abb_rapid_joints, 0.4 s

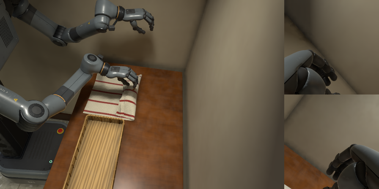R joints 52 24 -76 87 -13 -75 96, 652 43 130, 52 -4 -85, 85 -6 52, 24, tips 17 26 124, 25 67 124, 6 67 125, -14 67 121. L joints 32 15 -12 103 -16 -68 31, 709 216 326, 57 15 -81, -80 -11 -59, 24, tips 17 -26 123, 25 -67 124, 6 -67 125, -14 -67 121. Torso joints 677. Base. Camera 673 -698 943, 4 64 -77, 100 4 8
T_ROB_R: MoveAbsJ [52.4,23.8,-75.8,87.1,-13.5,-74.8,95.9], vmax, fine, tool0;
T_ROB_R: g_MoveTo 24.1;
T_ROB_R: Set_thumb [17.0,26.5,123.7];
T_ROB_R: Set_index [25.3,66.9,124.4];
T_ROB_R: Set_middle [5.6,67.2,124.7];
T_ROB_R: Set_ring [-14.4,67.3,121.3];
T_ROB_L: MoveAbsJ [32.3,15.0,-12.5,103.3,-15.8,-67.8,31.3], vmax, fine, tool0;
T_ROB_L: g_MoveTo 24.4;
T_ROB_L: Set_thumb [16.8,-25.9,123.2];
T_ROB_L: Set_index [25.3,-66.7,124.2];
T_ROB_L: Set_middle [5.6,-66.9,124.6];
T_ROB_L: Set_ring [-14.4,-67.0,121.3];
Set_torso [676.7];
Set_base [0.0,0.0,0.0];

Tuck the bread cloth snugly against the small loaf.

T_ROB_R: MoveAbsJ [53.5,22.1,-75.0,84.8,-11.6,-74.4,94.9], vmax, fine, tool0;
T_ROB_R: g_MoveTo 24.2;
T_ROB_R: Set_thumb [16.7,26.0,124.1];
T_ROB_R: Set_index [25.4,67.8,125.2];
T_ROB_R: Set_middle [5.6,67.9,124.6];
T_ROB_R: Set_ring [-14.6,66.8,121.7];
T_ROB_L: MoveAbsJ [36.1,15.2,-11.5,100.5,-14.6,-69.9,30.8], vmax, fine, tool0;
T_ROB_L: g_MoveTo 24.7;
T_ROB_L: Set_thumb [16.8,-25.8,123.6];
T_ROB_L: Set_index [25.4,-66.6,124.3];
T_ROB_L: Set_middle [5.6,-66.8,124.7];
T_ROB_L: Set_ring [-14.5,-66.3,121.3];
